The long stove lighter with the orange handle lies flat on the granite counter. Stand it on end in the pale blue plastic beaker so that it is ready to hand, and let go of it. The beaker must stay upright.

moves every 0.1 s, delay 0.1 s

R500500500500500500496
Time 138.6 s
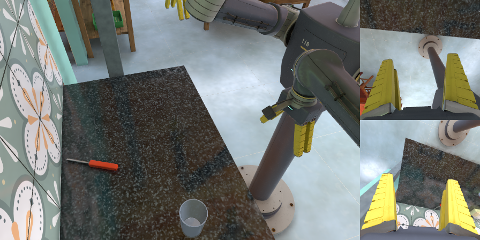C548 R498631531500600500547500412110e520583449 L577644365500600500453500588110e622608295

R498503496
R495507489500499500493
R490513479501496499500
R486518470501492498496
R482522463502487497500
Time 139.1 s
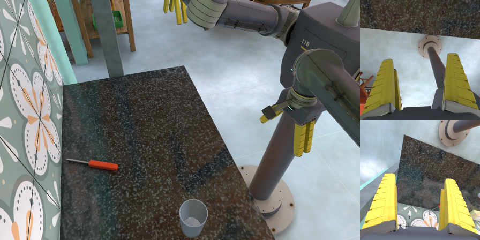C548 R495634525501600501550500414101e521586445 L577644365500600500453500588110e622608295

R479522458502483497496
R478522456502482497500
R478522456503482497497
R478523456503481497500
R478523454503481497497e517521475
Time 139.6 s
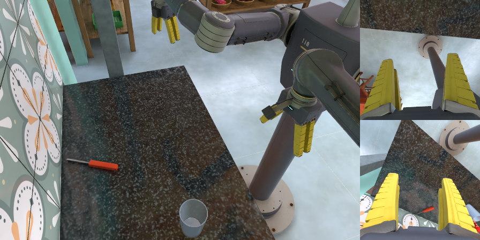C548 R486645506505600506571500430094e527599430 L577644365500600500453500588110e622608295

R481521459503483498500
R484517466502486499500e510527484
R486514472502488499500e502549490
R485515471502488499496e498566495
R482519462503485499500e501573498
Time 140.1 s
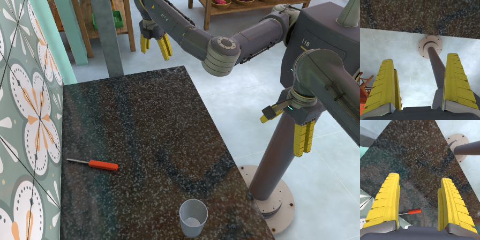C548 R476655485507599514589500454089e533614421 L577644365500600500453500588110e622608295

R479522455503483499496e504566500
R478523453504482498500e506552501
R477523454504481499497e506539502
R477523456503481500500e506530502
R478523457503481500496e505525503
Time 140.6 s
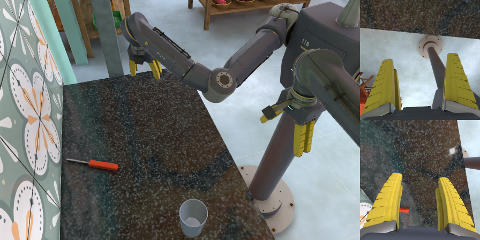C548 R465666462504597523599500484081e535643420 L577644365500600500453500588110e622608295

R477522457504481500500
R477522457504481501497
R478521459504481501500
R479521460503481502496
R480522460503481502500
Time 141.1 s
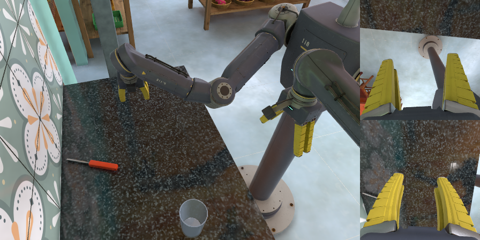C548 R454677440496595531598499517074e536654423 L577644365500600500453500588110e622608295

R481522461503481502496
R481520463503481503500
R480518464503481503496
R481518465503481503500
R481518467503481504497
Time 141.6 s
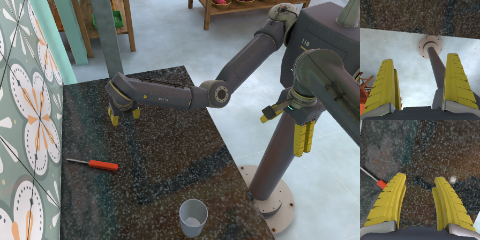C548 R445688420483592535587498549066e534659427 L577644365500600500453500588110e622608295

R483517468502481504500
R484516469502481504496
R483516470502481504500
R484516472502481505496
R484515474501480505500
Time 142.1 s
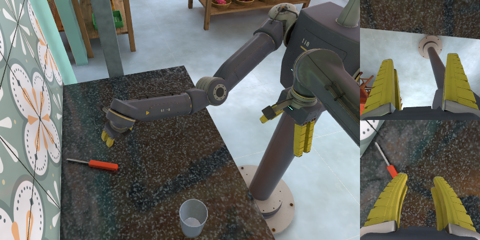C548 R438698404467589532567498574058e531656428 L577644365500600500453500588110e622608295

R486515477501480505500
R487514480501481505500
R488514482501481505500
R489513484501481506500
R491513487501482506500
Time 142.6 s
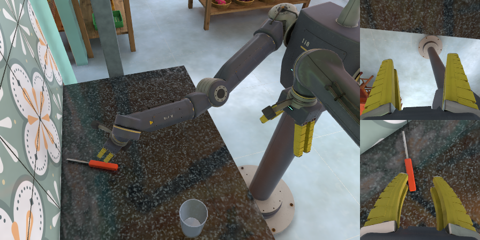C548 R432706393452585521539499592057e532658428 L577644365500600500453500588110e622608295

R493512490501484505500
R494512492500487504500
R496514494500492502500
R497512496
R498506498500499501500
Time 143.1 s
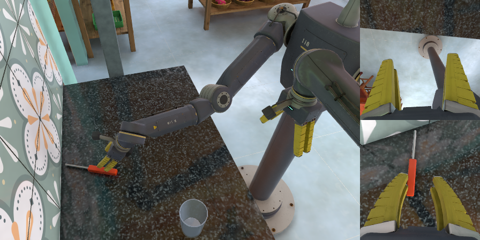C548 R429713389444582511518499598057e536665428 L577644365500600500453500588110e622608295

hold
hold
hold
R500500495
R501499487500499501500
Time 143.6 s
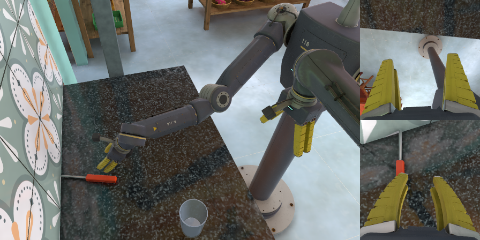C548 R429714388443582510517500598057e536665428 L577644365500600500453500588110e622608295

R502498478500498504500
R504500473500496507500
R504503473501494512500
R502507478502493515493
R502515486501494512500
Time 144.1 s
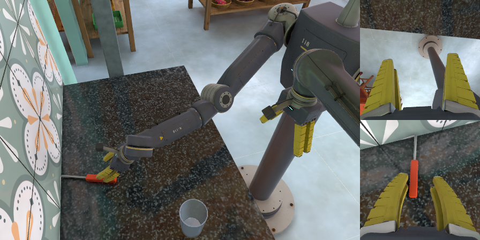C548 R431714377433574507511500599057e537663426 L577644365500600500453500588110e622608295

R501520493501496508483
R500519498
R500514500
R500506500
hold
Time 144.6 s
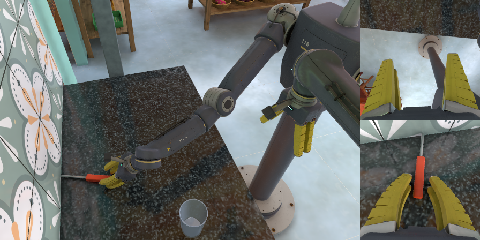C548 R431722374426567505506500600041e540668426 L577644365500600500453500588110e622608295

hold
R500500500500500500460
hold
hold
hold
hold
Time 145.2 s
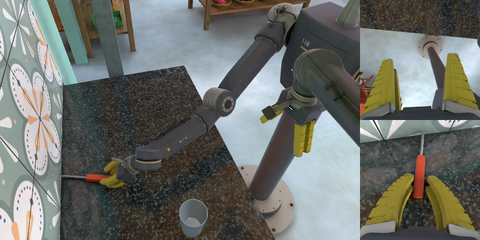C548 R431723374426567505506500600025e540669426 L577644365500600500453500588110e622608295

hold
hold
hold
hold
hold
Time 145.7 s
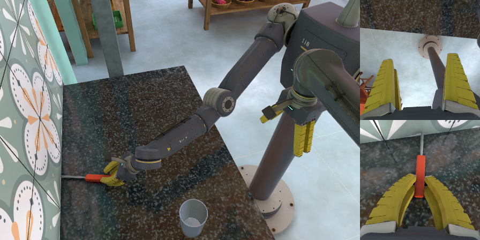C548 R431722374426567505506500600019e540669426 L577644365500600500453500588110e622608295

R499501500
Re496501505
Re495503507
Re494506509
Re492506511
Re490507513
Re488507516
Re486507518
Re484507520
Re482507522
Re479506525
R501499500e478508527
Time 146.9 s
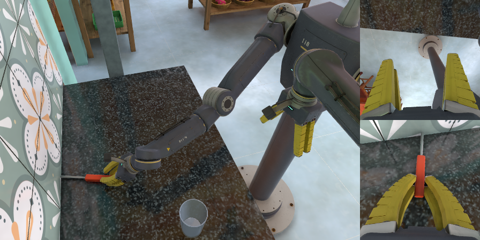C548 R431722374426567505506500600019e539668426 L577644365500600500453500588110e622608295

R504492500e479516531
R509485501
R519476498500498497500
R526465494499498495500
R526456492497499491500
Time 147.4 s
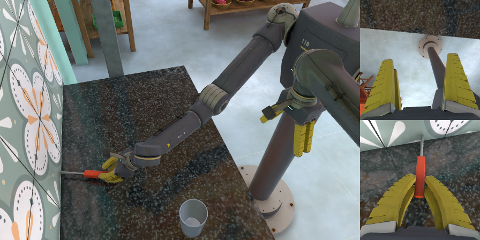C548 R432715375426567506508500600019e535674434 L577644365500600500453500588110e622608295

R519452494495501486500e490483498
R521453493494501483500e487473496
R522455494494501482500e486469494
R523456492494501481500e487465493
R523456491493502481500e488462491
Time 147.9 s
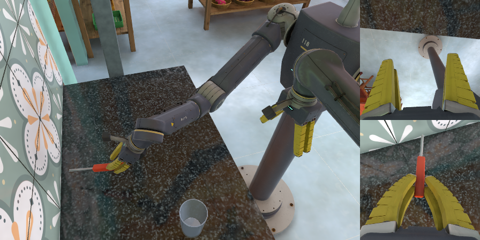C548 R444694372443582499508507599019e531669435 L577644365500600500453500588110e622608295

R525458491493502481500e491461490
R526459490493501481500
R527460489494501481500
R528461488494501481500
R529463486493501481500
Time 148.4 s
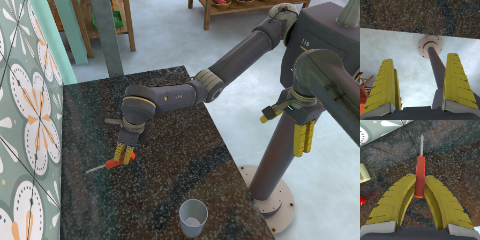C548 R457673367472595490514514598019e527651431 L577644365500600500453500588110e622608295

R529465485493501481500
R531467484493501481500
R533469483493501481500
R533473484493501482500
R534475484493501482500
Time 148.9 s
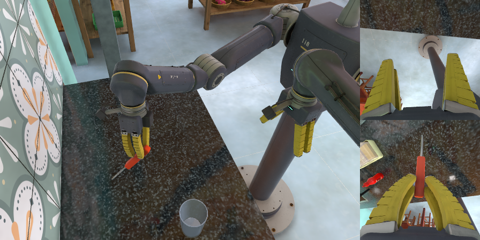C548 R472657360504598480522519596019e526633428 L577644365500600500453500588110e622608295

R535479484493502481500
R536481485493501481500
R538483485494501481500
R539485484494501482500
R540489483493501482500
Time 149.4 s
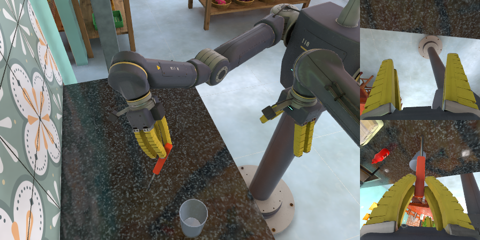C548 R491646352533589468531521593019e527628426 L577644365500600500453500588110e622608295

R539493483493501482500
R537496484495501485500
R535499485497500490500
R527500488498500495500
R518501492
